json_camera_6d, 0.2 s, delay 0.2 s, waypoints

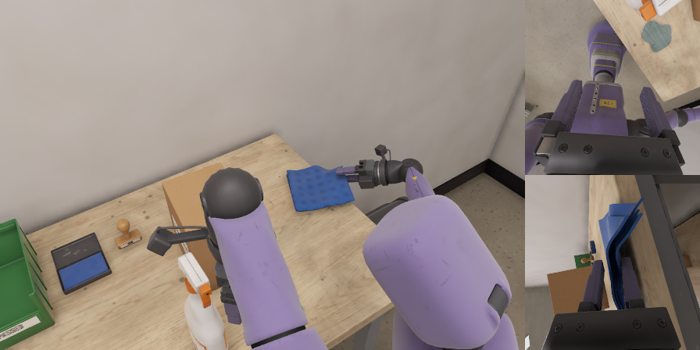R 217 0 1185, -89 6 44, 37 65 66, 20. L -27 156 587, 4 74 67, 23 -66 72, 68. Camera 844, -3 -74 -67
{"right": {"position": [0.217, 0.000, 1.185], "rotation": [0.251, -0.754, 0.608, 0.372, 0.654, 0.658], "gripper": 0.020}, "left": {"position": [-0.027, 0.156, 0.587], "rotation": [-0.973, -0.127, 0.192, 0.227, -0.660, 0.716], "gripper": 0.068}}

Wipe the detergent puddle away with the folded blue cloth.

{"right": {"position": [0.195, -0.043, 1.120], "rotation": [0.242, -0.755, 0.609, 0.370, 0.652, 0.661], "gripper": 0.000}, "left": {"position": [-0.026, 0.155, 0.586], "rotation": [-0.973, -0.128, 0.191, 0.227, -0.661, 0.715], "gripper": 0.068}}
